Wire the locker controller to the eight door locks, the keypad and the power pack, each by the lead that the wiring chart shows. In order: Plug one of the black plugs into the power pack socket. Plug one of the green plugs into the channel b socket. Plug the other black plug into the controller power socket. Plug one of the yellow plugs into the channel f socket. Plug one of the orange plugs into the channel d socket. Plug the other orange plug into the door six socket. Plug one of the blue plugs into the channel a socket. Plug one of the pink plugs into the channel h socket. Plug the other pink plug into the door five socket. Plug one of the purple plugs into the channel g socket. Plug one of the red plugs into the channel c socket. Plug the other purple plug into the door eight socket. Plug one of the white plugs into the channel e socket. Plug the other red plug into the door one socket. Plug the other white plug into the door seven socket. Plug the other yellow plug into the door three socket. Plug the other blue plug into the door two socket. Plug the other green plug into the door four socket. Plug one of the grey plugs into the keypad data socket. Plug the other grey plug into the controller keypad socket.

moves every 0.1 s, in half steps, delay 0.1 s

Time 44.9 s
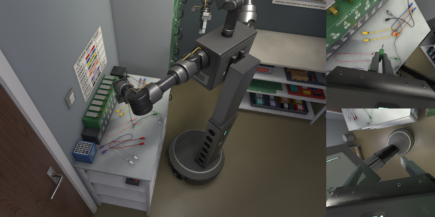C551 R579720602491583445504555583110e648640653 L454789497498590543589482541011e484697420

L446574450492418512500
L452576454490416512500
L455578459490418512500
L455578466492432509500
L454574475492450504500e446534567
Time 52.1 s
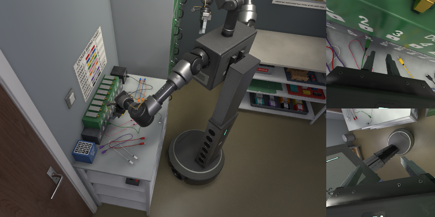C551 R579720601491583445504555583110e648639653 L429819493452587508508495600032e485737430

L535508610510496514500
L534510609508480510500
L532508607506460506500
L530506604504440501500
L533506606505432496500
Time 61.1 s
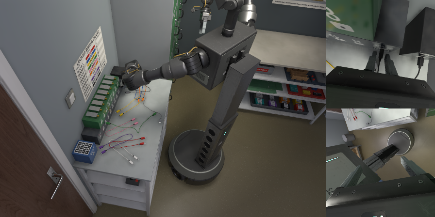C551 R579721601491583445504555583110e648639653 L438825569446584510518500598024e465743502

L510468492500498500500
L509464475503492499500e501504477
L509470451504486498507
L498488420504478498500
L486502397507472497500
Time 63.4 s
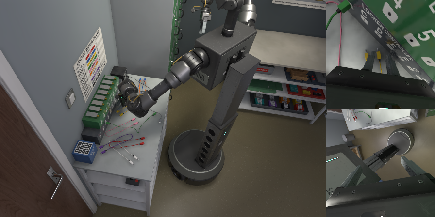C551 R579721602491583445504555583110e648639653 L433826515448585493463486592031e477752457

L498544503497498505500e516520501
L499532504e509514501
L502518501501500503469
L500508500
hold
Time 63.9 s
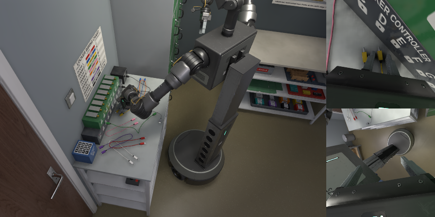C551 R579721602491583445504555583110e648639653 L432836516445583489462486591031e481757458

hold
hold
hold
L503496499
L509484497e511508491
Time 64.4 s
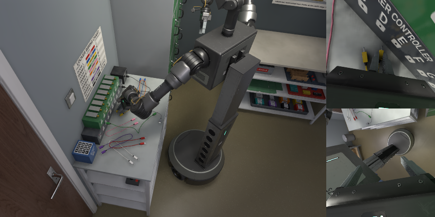C551 R579721602491583445504555583110e648639653 L432836516445583490462486591011e481756458

L518468495498504499500e524516482
L528452502497514498500e533522479
L531446508494526498500e527516484
L524458518487548498500e494484480
L513476530484566499500e469454477
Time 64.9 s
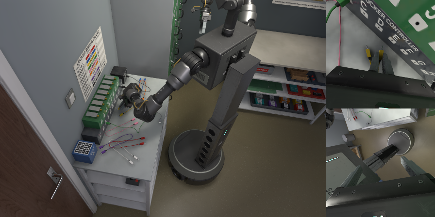C551 R579720601491583445504555583110e648639653 L438826516445583494472488595011e487760453

L510488540485562497500e467458488
L507496543489546498500
L495502537494526501500
L481510526
L476510515500502500500
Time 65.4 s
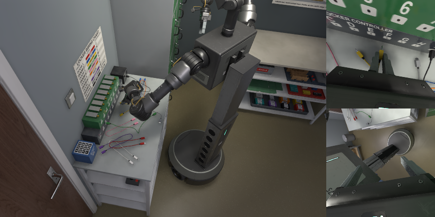C551 R579721602491583445504555583110e648639653 L439823525446584509517500599011e481753452

L480508508
L489506502
hold
hold
hold
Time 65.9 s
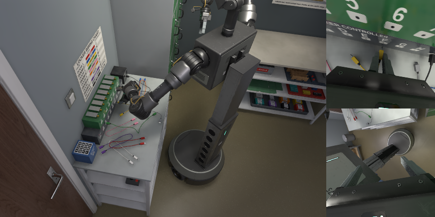C551 R579721602491583445504555583110e648639653 L435825528446584510518500598011e480753455

hold
hold
hold
L494500501
L489498505
L487498506
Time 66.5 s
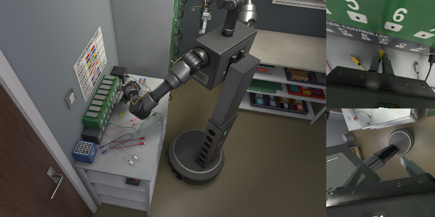C551 R579721602491583445504555583110e648639653 L435825528446584509517500598011e480753455

L483498503
L478500505
L475500505
L475500505
L473500504
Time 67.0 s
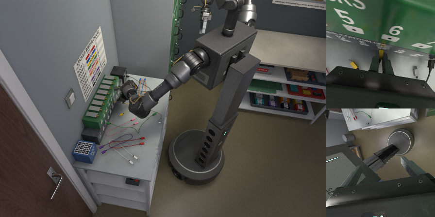C551 R579720601491583445504555583110e648639653 L431825529447584509518500598011e479753457

L476502503
hold
L487500501
L494500501
L497498501
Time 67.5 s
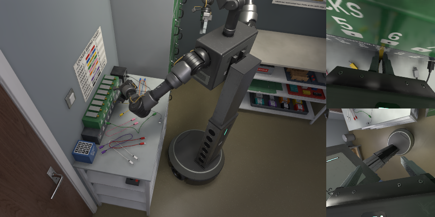C551 R580720601491583445504555583110e648639653 L430825529447584509518500598011e478753458

L499498502
hold
hold
hold
hold
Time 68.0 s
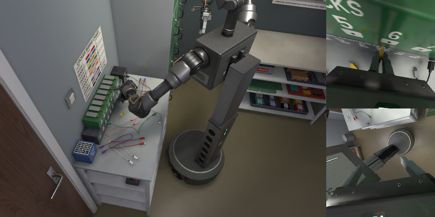C551 R579721601491583445504555583110e648639653 L430825529446584509517500598011e479753457

L499498502500500500515
hold
hold
hold
L506492499500504500500
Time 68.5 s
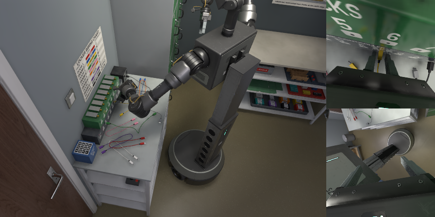C551 R579721602491583445504555583110e648639653 L429825529447584509517500598026e479753458

L517476497500508500500
L535468490501524498500
L559468479499550497500
L578476472498572496500
L586486471498588496500
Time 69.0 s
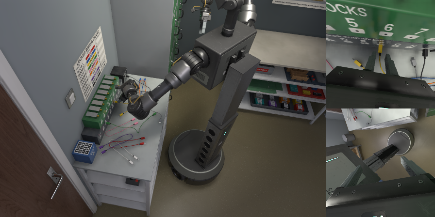C551 R579721602491583445504555583110e648639653 L437819527450584519536500593026e478747448

L581496472496594495500
L573502474496598495500
L561506476496598495500
L555508479495598497500
L548508481494598498500
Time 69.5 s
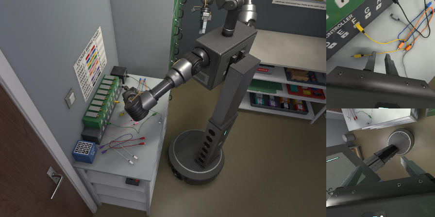C551 R579720601491583445504555583110e648639653 L457818520484587546594500533026e477726433

L541508481496596499500
L535506480496596499500
L528504483494596501500
L522504485493598503500
L516506487495598504500
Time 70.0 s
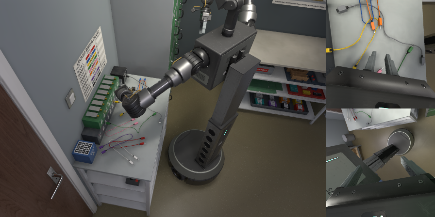C551 R579720601491583445504555583110e648639653 L468819514523590538585501447026e473727439

L510506488495596504500e467522576
L508506488497598505500e459500583
L501504491498598506500e455480586
L495502489498596506500e457472587
L488502490498596506500e462464583
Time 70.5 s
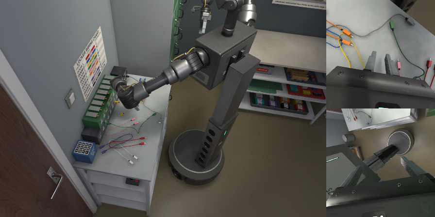C551 R579720601491583445504555583110e648639653 L470821511539592505510501400026e464730459

L482504491500596507500e466458581
L477504492503596507500e471454577
L474504492504596505500e478462569
L469504492504594505500e488476547
L466504494505596503500
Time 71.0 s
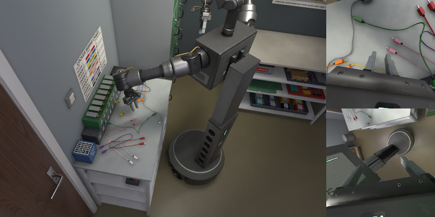C551 R579721602491583445504555583110e648639653 L465822509524594476428501431026e456719479

L460502495505596503500
L456504495506596502500
L449504497507596500500
L443506499506594499500
L441508499506590499500
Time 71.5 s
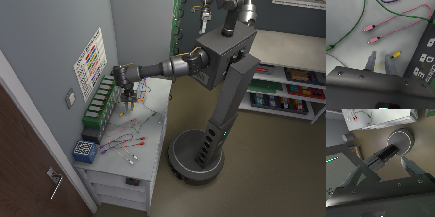C551 R579721602491583445504555583110e648639653 L454823508497596472401501514026e455716482

L439510498506582499500
L451512499503562499500
L469512499503540499500
L484510502503522499500
L494506501
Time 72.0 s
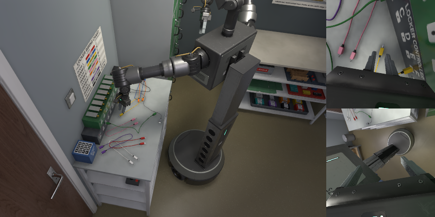C551 R579721601491583445504555583110e648639653 L440826507483597483430500571026e455715477

L500502500500502500500
hold
L500498500
hold
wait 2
L499520502
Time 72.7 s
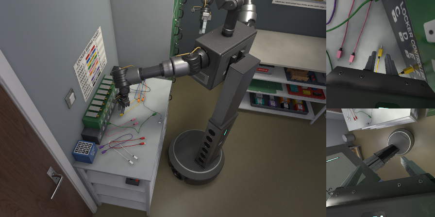C551 R579721602491583445504555583110e648639653 L439827508482597484433500574026e455715476

L498538503
L499544502
L500542500
L501530498500498500500
L500516500500498500474
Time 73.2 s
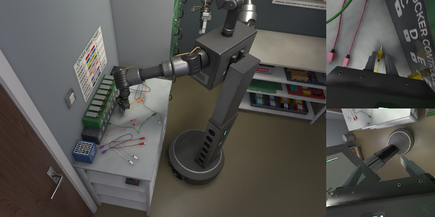C551 R579721602491583445504555583110e648639653 L439836508482597484433500574026e456720480

hold
L503502499
hold
L501498498
L504484498
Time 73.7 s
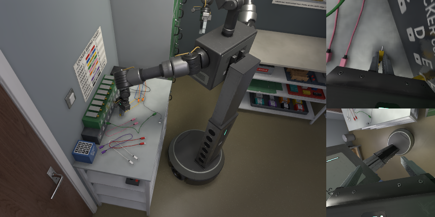C551 R579721602491583445504555583110e648639653 L439838508482597484432500573011e456722481

L514470497500494500500
L535466494500480500500
L560472492500464500500
L589480489500446500500
L610488489498432499500
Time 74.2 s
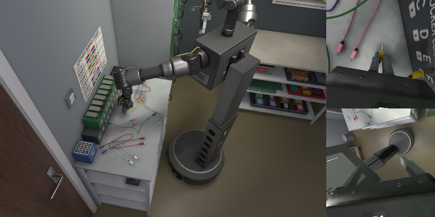C551 R579721601491583445504555583110e648639653 L446831507485597481422500563011e456719477

L615500489498428499500
L611512492498432499500e505524515
L590522495498444499500
L568526495500460500500
L540528493501478498500
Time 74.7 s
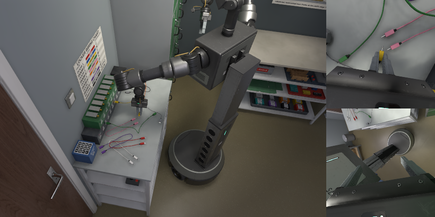C551 R579720602491583445504555583110e648639653 L474832504498597475400500507011e457724480

L518526495501490498515
L505516496
hold
hold
L500496500
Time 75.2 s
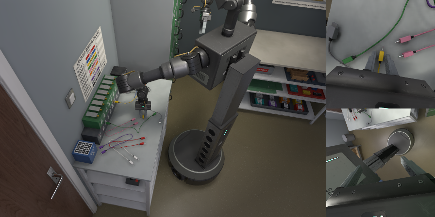C551 R579721601491583445504555583110e648639653 L480837503501597476400500497026e459728480

L500484500
L500470500
L500460500
L499458497
L499474497
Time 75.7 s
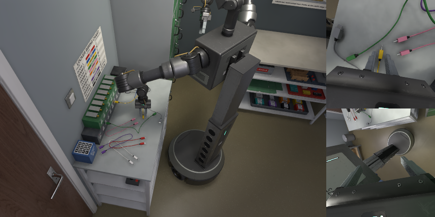C551 R579721602491583445504555583110e648639653 L480832503501597476400500497026e458725478

L500492500
hold
hold
L498484506
L495472518497502501500
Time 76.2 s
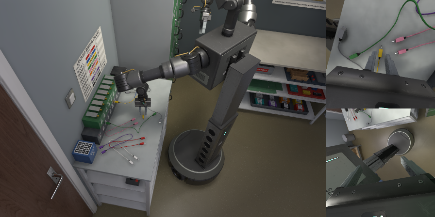C551 R579721602491583445504555583110e648639653 L480828503501597476400501497026e457723477

L489476543493502500500
L483486570490502501500e492490593
L477494593488502500500e496484629
L474498605486504500500e507480646
L476498606486504500500e520492640
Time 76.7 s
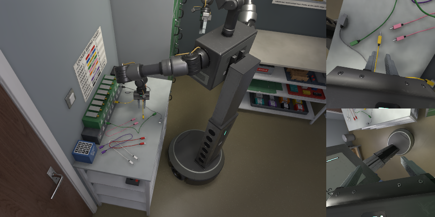C551 R579720601491583445504555583110e648639653 L476823517501595470400500498026e456720496

L477498600486504500500e531500628
L479502582488502500500e534496611
L478506562492502502500e533496589
L485512538
L492516519499502502500
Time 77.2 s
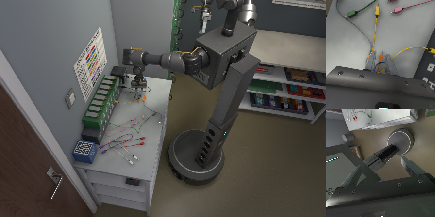C551 R579721602491583445504555583110e648639653 L470824541500591458400501501026e463718528

L498512506
L500506500500500500500
hold
hold
hold
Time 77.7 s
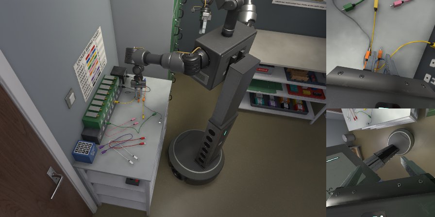C551 R579721601491583445504555583110e648639653 L469826544500591458400500501026e465720531

hold
hold
L498518499507500500500
L498536499513502499500
L498544499512502500500
L497540501509500501500
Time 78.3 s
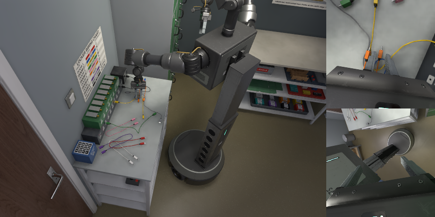C551 R579721602491583445504555583110e648639653 L469830544500592462400501502026e465722529

L500530500
L498516499500500500474
L500506500
hold
L500500500
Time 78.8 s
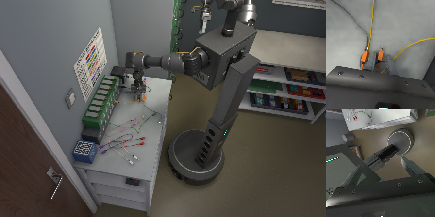C551 R579721602491583445504555583110e648639653 L468837544499594465400500502019e466726528

hold
hold
L500498500
L500484500
L503466502502496501500
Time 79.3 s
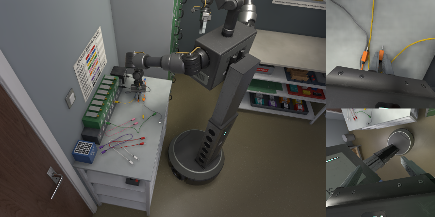C551 R579721602491583445504555583110e648639653 L468837544499594465400500502011e466726528

L519452508500484500500
L536446514498468499500
L562446526498444499500
L582448535498422499500e494476498
L591456533498410499500e492484487
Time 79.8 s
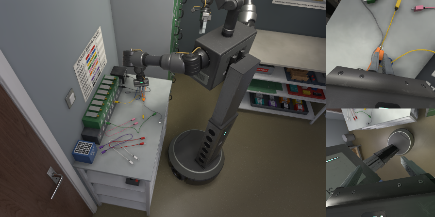C551 R579721601491583445504555583110e648639653 L479823548510594467405500470011e463720526

L587466524498406496500e486502462
L579478514498402496500e484518441
L570488506499402497500e482524429
L564490501499404497500
L560488499499402497500
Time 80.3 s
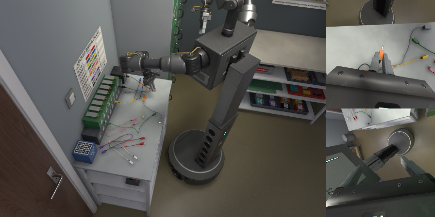C551 R579721602491583445504555583110e648639653 L500816553534593486463499407011e459721515

L553488489501402498500
L541488477502404497500
L528490458502402497500
L515496445501402498500
L505498434501404498500
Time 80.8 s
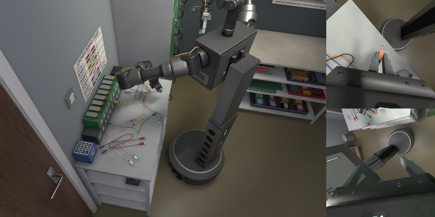C551 R579721602491583445504555583110e648639653 L511813547532593519552500414011e458728488

L497496428502404497500
L485496425503404499500
L476500424503406499500
L464500424503404499500
L448500423502402501500
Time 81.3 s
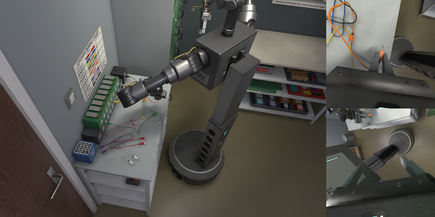C551 R579721602491583445504555583110e648639653 L507813527505592539599499488011e465727454

L431500430502404501500
L418504436502404501500
L405508440501406503500
L394510440501406503500
L388514445501414503500
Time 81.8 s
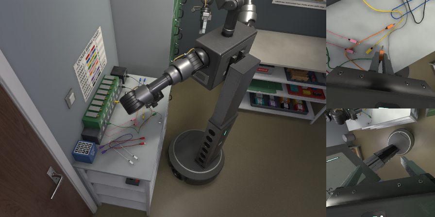C551 R579721601491583445504555583110e648639653 L486814509471591529571500571011e472719437

L380518450501424503500e485482516
L371522467500442500500
L364524485500458500500
L370530498498474499500
L381534510497488501500
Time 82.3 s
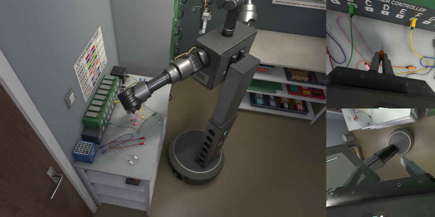C551 R579721602491583445504555583110e648639653 L452819499459591509521500598011e469715441

L402532514499496502500
L428524515
L456516512
L477510506500500500500
L491504503
